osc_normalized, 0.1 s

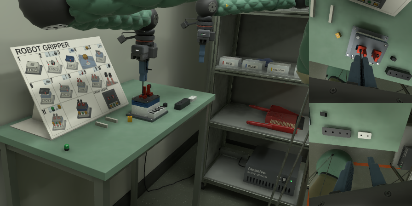R 666 -54 991, 0 0 -100, 68 -73 0, 30. L 658 249 948, 0 0 -100, 46 -89 0, 3. Base. Camera -242 906 1224, 74 -59 -32, -61 -79 4

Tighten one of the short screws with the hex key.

[0.000, 0.000, 0.000, 0.000, 0.000, 0.000, 0.45, -0.001, -0.003, -0.006, 0.000, 0.000, 0.000, 1.00, 0.000, 0.000, 0.000]
